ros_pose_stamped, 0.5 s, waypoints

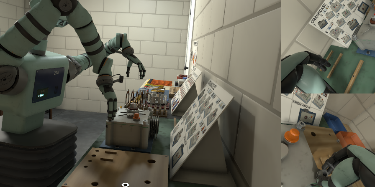R 400 -32 984, 0 0 -100, 60 -80 0, 14, tips 14 25 104, 18 52 105, 4 51 106. L 365 361 1093, 1 0 -100, -98 19 -1, 66, tips 13 0 105, 20 -79 106, 5 -78 105. Camera 742 -872 1241, -26 95 -18, 96 28 6
right_pose: {position: {x: 0.4003, y: -0.0316, z: 0.9844}, orientation: {x: -0.949, y: -0.314, z: -0.002, w: 0.001}}
right_gripper: {position: 0.0143}
right_thumb: {thumb_x: 0.0137, thumb_y: 0.0246, thumb_z: 0.1044}
right_index: {index_x: 0.0175, index_y: 0.0515, index_z: 0.1051}
right_middle: {middle_x: 0.0038, middle_y: 0.0514, middle_z: 0.1058}
left_pose: {position: {x: 0.3648, y: 0.3611, z: 1.0928}, orientation: {x: -0.635, y: 0.773, z: -0.003, w: 0.001}}
left_gripper: {position: 0.0661}
left_thumb: {thumb_x: 0.0128, thumb_y: 0.0000, thumb_z: 0.1047}
left_index: {index_x: 0.0199, index_y: -0.0788, index_z: 0.1057}
left_middle: {middle_x: 0.0051, middle_y: -0.0785, middle_z: 0.1051}

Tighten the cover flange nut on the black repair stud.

right_pose: {position: {x: 0.3980, y: -0.0310, z: 0.9819}, orientation: {x: -0.739, y: -0.674, z: 0.000, w: 0.004}}
right_gripper: {position: 0.0286}
right_thumb: {thumb_x: 0.0132, thumb_y: 0.0185, thumb_z: 0.1045}
right_index: {index_x: 0.0176, index_y: 0.0587, index_z: 0.1051}
right_middle: {middle_x: 0.0038, middle_y: 0.0601, middle_z: 0.1058}
left_pose: {position: {x: 0.3647, y: 0.3612, z: 1.0927}, orientation: {x: -0.635, y: 0.773, z: -0.002, w: 0.001}}
left_gripper: {position: 0.0662}
left_thumb: {thumb_x: 0.0130, thumb_y: 0.0005, thumb_z: 0.1048}
left_index: {index_x: 0.0199, index_y: -0.0789, index_z: 0.1057}
left_middle: {middle_x: 0.0059, middle_y: -0.0786, middle_z: 0.1052}
